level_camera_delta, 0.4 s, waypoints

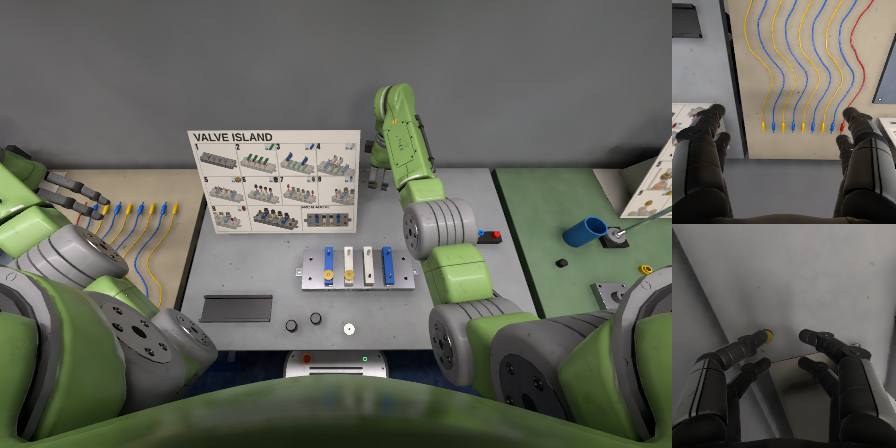R 129 666 506, 0 100 -2, -21 -2 -98, 34, tips 19 -25 146, 18 25 146, -18 25 147, -18 -24 147. L -574 503 304, 0 100 0, -100 0 0, 126, tips 18 74 147, 18 -74 147, -18 -74 147, -18 74 147. Base. Head 0 62. Camera 755, 0 88 47, 100 0 0

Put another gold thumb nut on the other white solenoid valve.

R495534534502476501501t500499500i500500500m500500500r500500500 L500500499 B500500500 E500500
